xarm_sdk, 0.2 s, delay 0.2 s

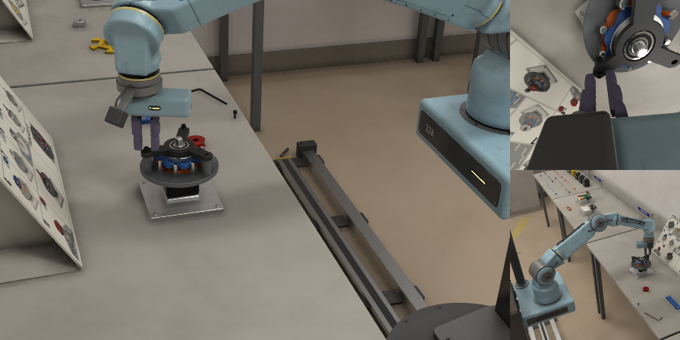R 738 35 119, 0 0 -100, -95 32 0, 15. Base. Camera 921 1213 743, -26 -83 -49, -96 29 2
arm.set_servo_cartesian([738.2, 34.8, 118.6, -179.8, 0.2, -108.8])
arm.set_gripper_position(174)
base.move(0.0, 0.0, 0.0)

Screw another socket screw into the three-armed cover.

arm.set_servo_cartesian([738.2, 39.2, 118.1, -180.2, 0.0, -74.8])
